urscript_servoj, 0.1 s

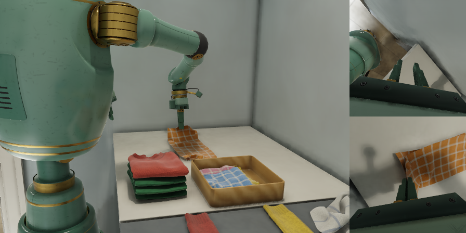R joints 87 21 -116 66 120 -86 -60, 515 -196 861, -14 -14 -98, -74 -64 20, 2. L joints 11 3 -34 121 49 -140 -21, 374 88 887, 30 0 -95, 91 -30 29, 30. Torso joints 380. Base. Camera -654 -786 1222, 86 46 -24, 47 -88 1
servoj([1.5140, 0.3633, -2.0174, 1.1546, 2.0863, -1.4990, -1.0428]) # right
rq_move(249) # right
servoj([0.1844, 0.0520, -0.5993, 2.1070, 0.8560, -2.4441, -0.3625]) # left
rq_move(186) # left
set_torso([0.380])
set_base([0.000, 0.000, 0.0000])

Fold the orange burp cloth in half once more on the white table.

servoj([1.4707, 0.3125, -2.0039, 1.0581, 2.0730, -1.4863, -1.0814]) # right
rq_move(245) # right
